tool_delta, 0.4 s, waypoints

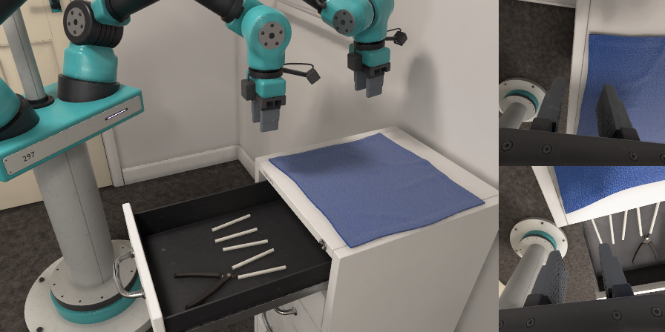R 32 390 784, 0 100 -3, 33 -3 -94, 39. L 288 373 929, 14 99 2, 33 -3 -94, 39. Camera 624, 0 54 84, 100 0 0

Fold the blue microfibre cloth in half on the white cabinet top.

R539482567500500492500 L523515581500502492500
